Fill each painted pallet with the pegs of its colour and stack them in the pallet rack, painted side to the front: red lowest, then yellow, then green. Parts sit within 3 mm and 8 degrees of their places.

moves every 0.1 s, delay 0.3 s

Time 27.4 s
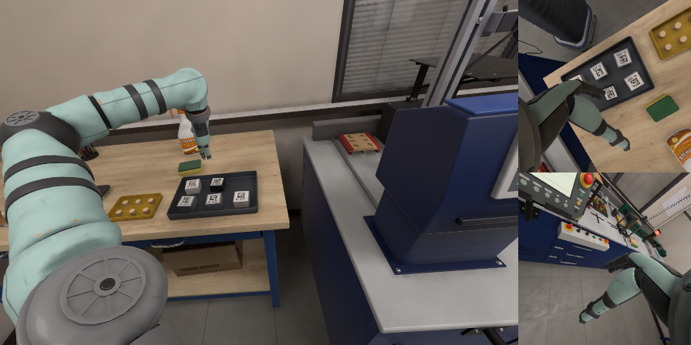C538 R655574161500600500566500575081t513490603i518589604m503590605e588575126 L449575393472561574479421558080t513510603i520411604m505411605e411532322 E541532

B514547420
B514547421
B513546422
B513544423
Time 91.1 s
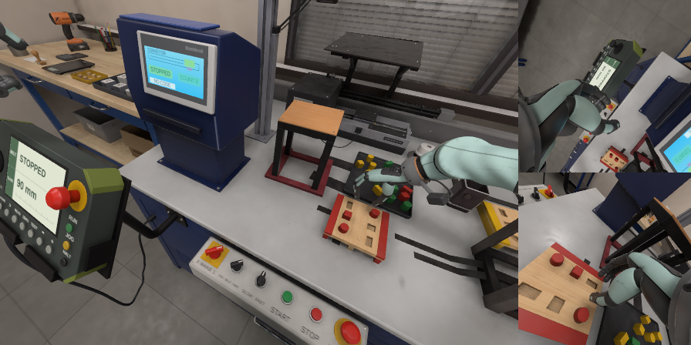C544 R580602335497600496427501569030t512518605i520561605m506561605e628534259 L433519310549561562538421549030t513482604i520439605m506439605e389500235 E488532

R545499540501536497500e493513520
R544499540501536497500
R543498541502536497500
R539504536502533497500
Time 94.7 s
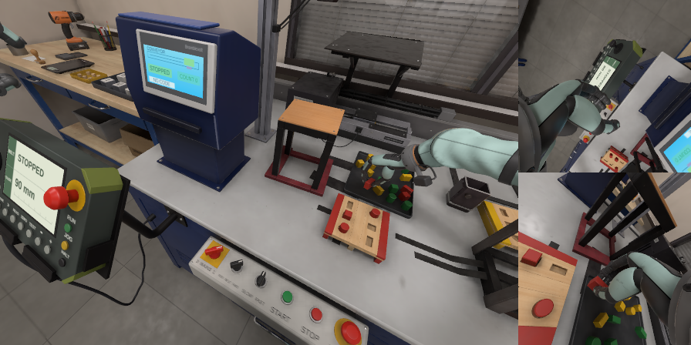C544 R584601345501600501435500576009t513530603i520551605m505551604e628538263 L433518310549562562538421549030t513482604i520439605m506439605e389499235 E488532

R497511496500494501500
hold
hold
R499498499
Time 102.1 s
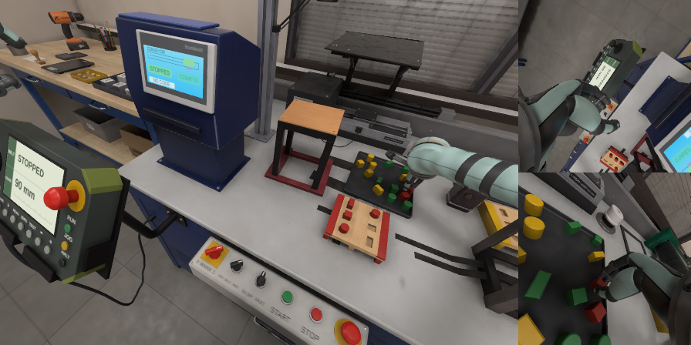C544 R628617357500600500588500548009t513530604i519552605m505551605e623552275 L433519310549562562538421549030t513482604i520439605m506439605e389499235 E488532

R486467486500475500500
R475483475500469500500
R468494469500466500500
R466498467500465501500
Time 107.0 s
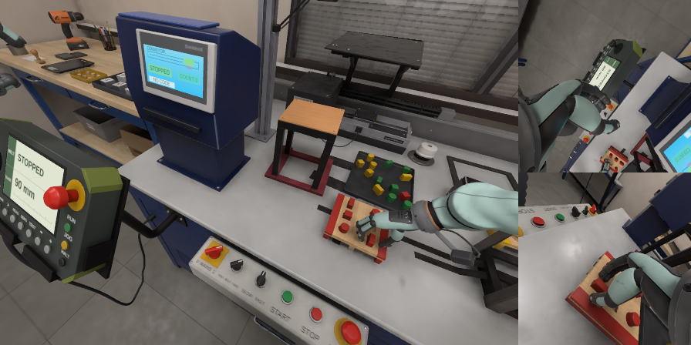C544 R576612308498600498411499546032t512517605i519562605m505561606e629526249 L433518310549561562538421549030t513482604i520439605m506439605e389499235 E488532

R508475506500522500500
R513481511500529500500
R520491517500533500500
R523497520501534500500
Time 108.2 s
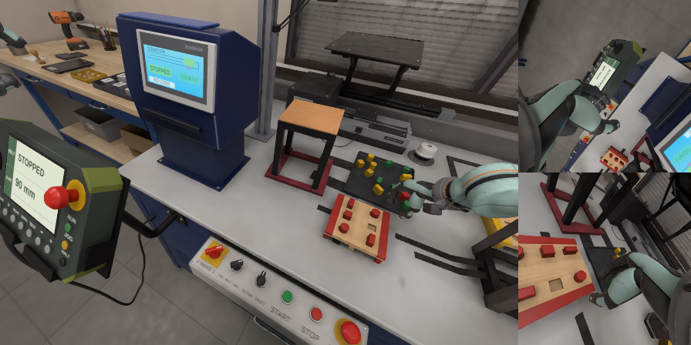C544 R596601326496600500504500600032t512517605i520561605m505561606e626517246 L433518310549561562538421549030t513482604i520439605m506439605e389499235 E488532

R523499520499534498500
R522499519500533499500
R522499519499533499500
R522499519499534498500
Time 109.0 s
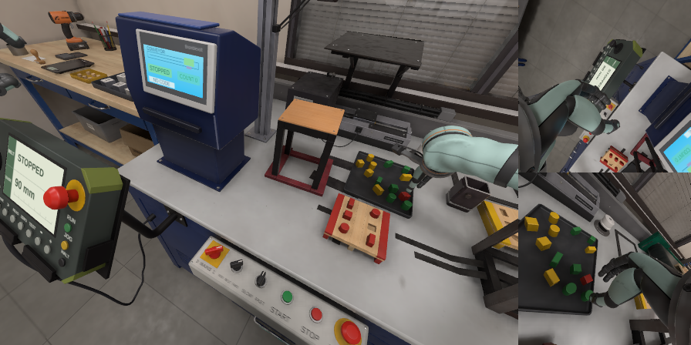C544 R617601344499600501588501547032t512517605i520561605m505561606e628540263 L433518310549561562538421549030t513482604i520439605m506439605e389499235 E488532

R503523502499511499500
R500517499500505499500
R499507498
R499501498
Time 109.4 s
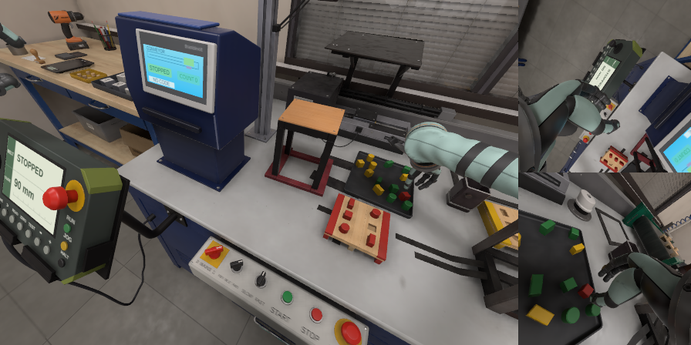C544 R623608349499600500599501515032t512517605i520561605m505561606e623551274 L433518310549562562538421549030t513482604i520439605m506439605e389499235 E488532

hold
hold
hold
R500505500t500503500i500497500m500496500
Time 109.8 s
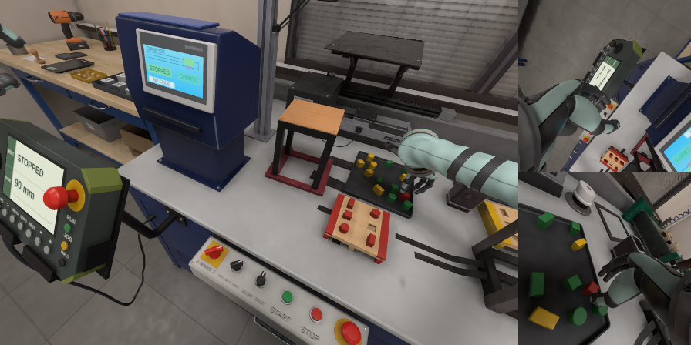C544 R623612349500600500599500512032t512517605i520561605m505561606e622554276 L433518310549561562538421549030t513482604i520439605m506439605e389499235 E488532

R501510500500499500500t500505500i500495500m500494500
R501510499t500505500i500495500m500494500
R500507499t500505500i500495500m500494500
R499502499t500504500i500495500
Rt500504500
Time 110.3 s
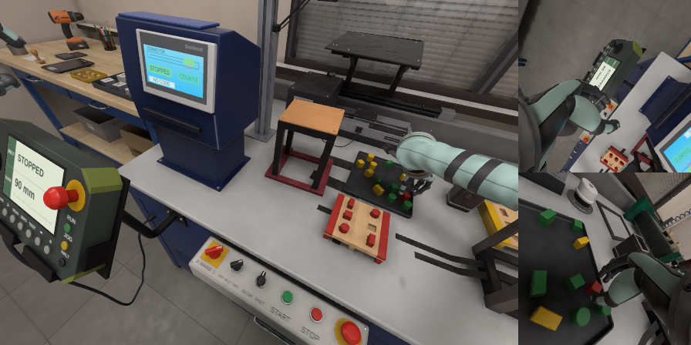C544 R623615350500600500599500513027t513519605i520559605m505558606e622555276 L433518310549561562538421549030t513482604i520439605m506439605e389499235 E488532

Rt500503499m500497499
R500496499t501508498i499497499m500495498
R500487499t501512496i499495498m500493497
R499475498500499500500t501512496i499494498
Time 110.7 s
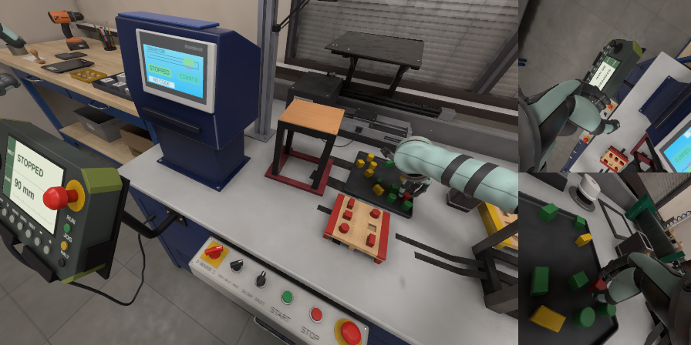C544 R623617350500600500599500513017t513524605i521554606m505553606e622556276 L433518310549561562538421549030t513482604i520439605m506439605e389499235 E488532

R496465496500495500500t501513496i499493498m499492497
R490461492500490500500
R476473481500483500500
R462489470499477500500i499494498
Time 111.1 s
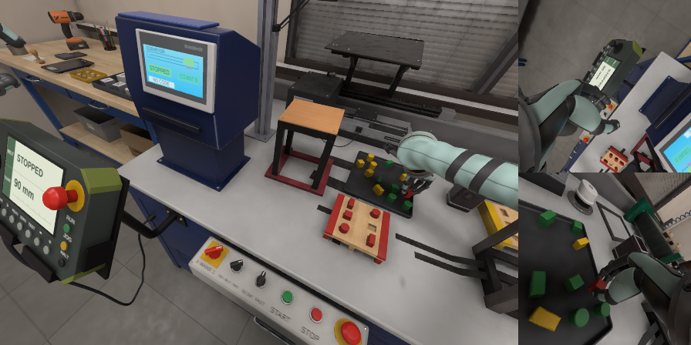C544 R623612349500600500599500514015t513525604i520553605m506552605e622554275 L433518310549562562538421549030t513482604i520439605m506439605e389499235 E488532

R455496465499475500500
R454498464499474501500
R453499464499472501500
R454500464499472501500
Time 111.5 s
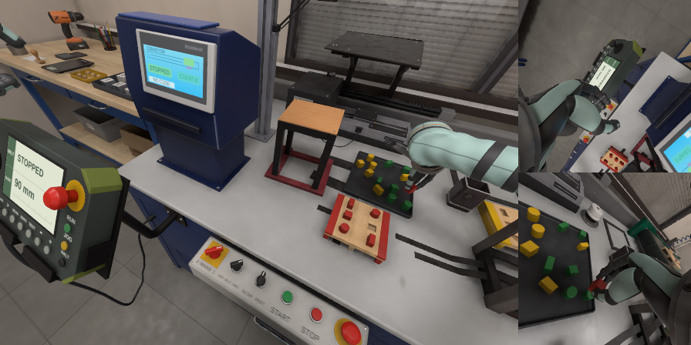C544 R613601342501600500593499538014t513525604i520552605m505551605e626544268 L433518310549562562538421549030t513482604i520439605m506439605e389499235 E488532

R457502466499474501500
R463504471499477501500
R477511482499485501500
R490515493499492501500
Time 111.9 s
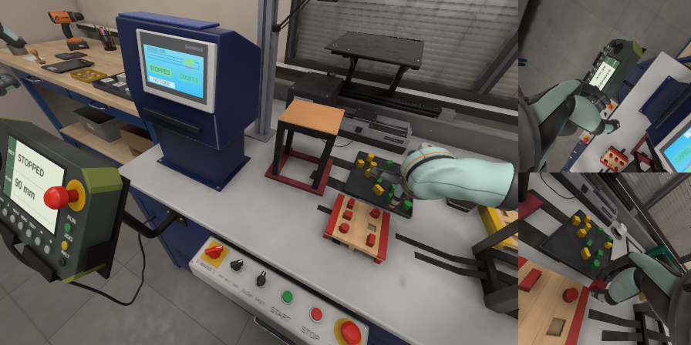C544 R592601327501600501570499572014t513525604i520552605m505551605e628536260 L433518310549562562538421549030t513482604i520439605m506439605e389499235 E488532

R497510498
R500503499
R500499498
hold
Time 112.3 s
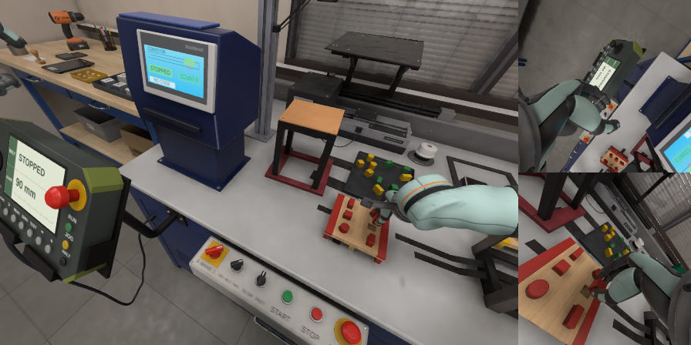C544 R582606319501600500550500586014t513525604i520552605m505551605e629537260 L433518310549561562538421549030t513482604i520439605m506439605e389499235 E488532

hold
hold
R500504500500498501500
R500508500500496501500
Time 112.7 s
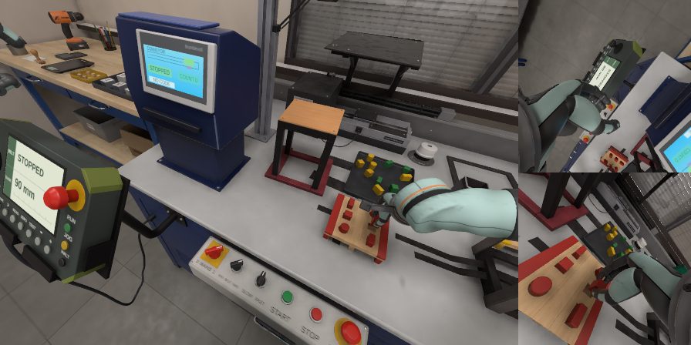C544 R582607319500600500550500587014t513525604i520552605m505551605e629537260 L433518310549561562538421549030t513482604i520439605m506439605e389499235 E488532

R500507500500497500500
R500505499
R500505499
R500505499
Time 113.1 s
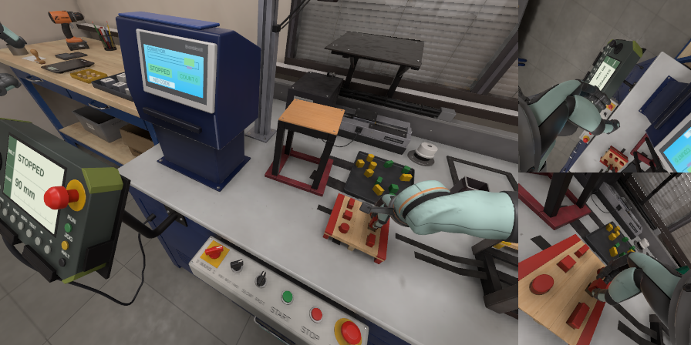C544 R582609319499600499547501588014t513525604i520552605m505551605e629537259 L433518310549561562538421549030t513482604i520439605m506439605e389499235 E488532

hold
hold
Rt500513496m500493497
hold
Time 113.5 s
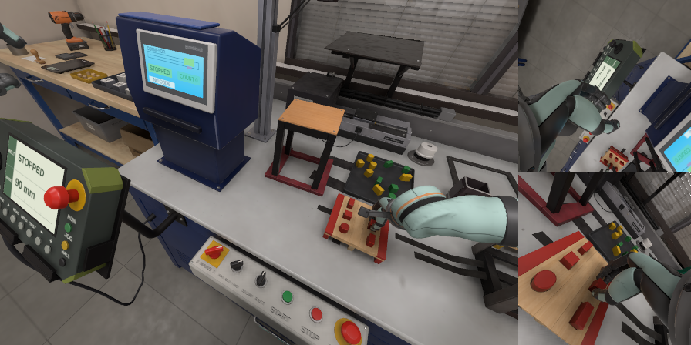C544 R582612319500600499547501589014t513525604i520552605m505551605e629539260 L433518310549561562538421549030t513482604i520439605m506439605e389499235 E488532

Rt500510498i499496499m500495498
Rt500503499i500499499m500498499
Rt501500500i500501500m499500500
Rt500499500i500501500m500501500
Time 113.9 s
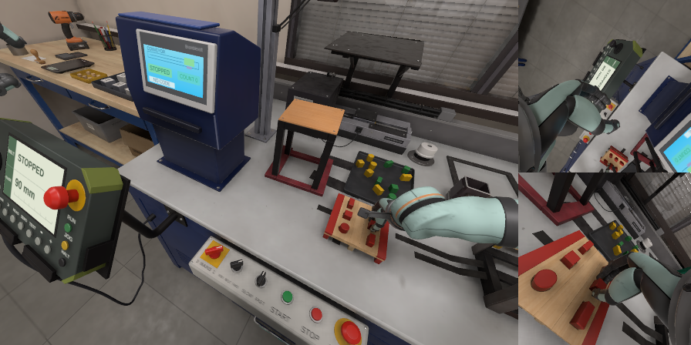C544 R582612319500600499547501589014t512525604i520552605m505551605e629540260 L433518310549561562538421549030t513482604i520439605m506439605e389499235 E488532

Rt500499500i500502500m500502500
Rt500498500i500503500m500503500
Rt500496500i500504500m500504500
Rt500497500m500505500
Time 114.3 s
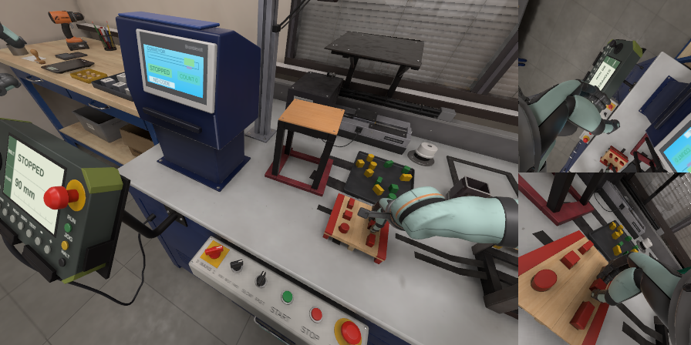C544 R582612319500600499547501589017t513523604i520553605m505553606e629540260 L433518310549561562538421549030t513482604i520439605m506439605e389499235 E488532

Ri500502500
Rm500503500
R500497499i500501500
R500487499m500502500
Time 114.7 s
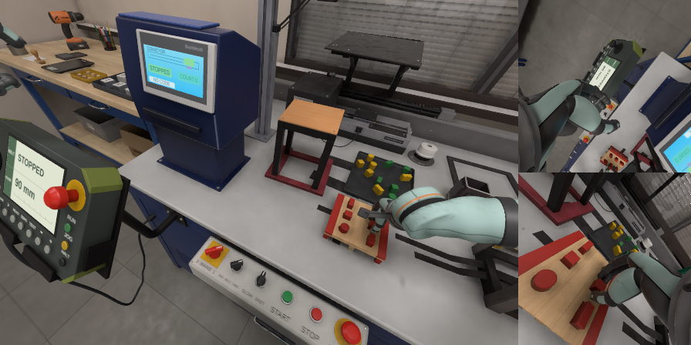C544 R582612319500600499547501589024t512520604i520557605m505557605e629540260 L433518310549561562538421549030t513482604i520439605m506439605e389499235 E488532

R499475499
R496461497m500499500
R493451495m500499500
R491445494
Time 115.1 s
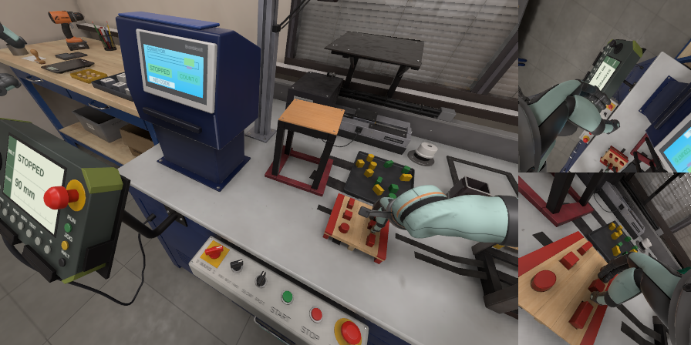C544 R582610319500600499547501588027t512520604i520559605m505560605e629538260 L433518310549562562538421549030t513482604i520439605m506439605e389499235 E488532

R489443494
R487442494
R487442493
R488445493
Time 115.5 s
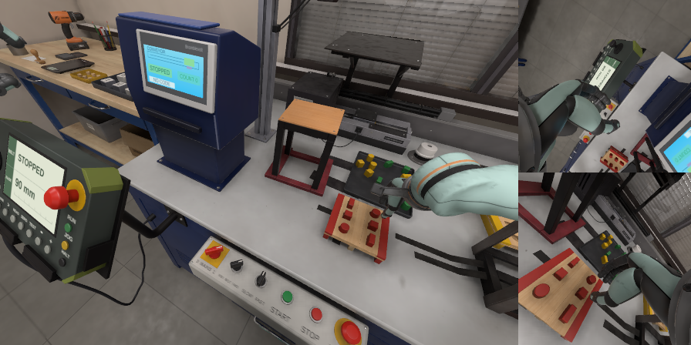C544 R579590318500600500547500588027t512520604i520559605m505559605e628527255 L433518310549561562538421549030t513482604i520439605m506439605e389499235 E488532

R489449494e497507519
R492460495e495506520
R494472496
R497485498
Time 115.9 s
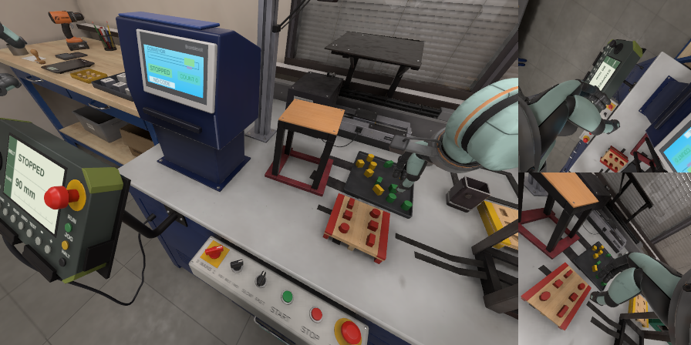C544 R573566316500600500547500588027t512519604i520559605m505559605e627525255 L433518310549561562538421549030t513482604i520439605m506439605e389499235 E488532

hold
hold
hold
hold
